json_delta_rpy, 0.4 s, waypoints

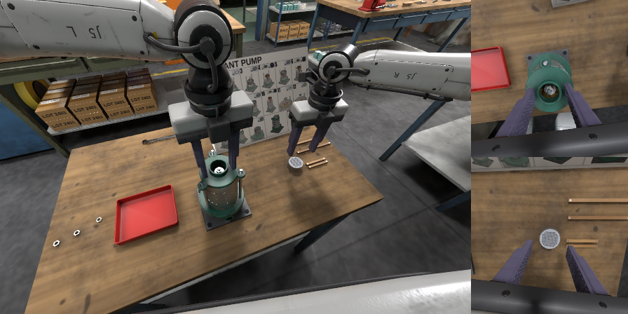R 495 -261 94, 0 0 -100, 9 -100 0, 64. L 390 0 185, 0 0 -100, 23 -97 0, 56. Base. Head -7 50. Camera 146 -9 512, 63 -8 -77, -12 -99 0

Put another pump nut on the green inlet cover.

{"right": {"position": {"x": 0.0, "y": 0.7, "z": 0.8}}, "left": {"position": {"x": -3.1, "y": 15.5, "z": 25.0}, "rotation": {"roll": 0.1, "pitch": 0.0, "yaw": 0.0}, "grip": 0.46}, "head": {"pan": 0.4, "tilt": -0.1}}
